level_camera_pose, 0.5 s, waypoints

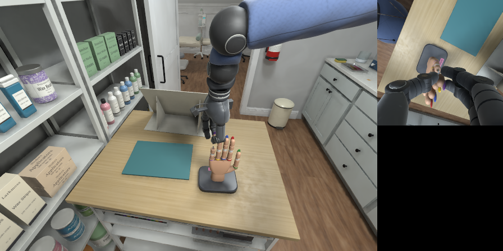R 86 418 472, 0 99 13, -28 -13 95, 6, tips 0 -14 176, 15 10 175, -15 18 178. Camera 1570, 0 61 79, 100 0 0
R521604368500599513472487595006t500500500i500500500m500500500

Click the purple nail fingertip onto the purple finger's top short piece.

R521606368504600509471493596000t500508496i500498500m500486495
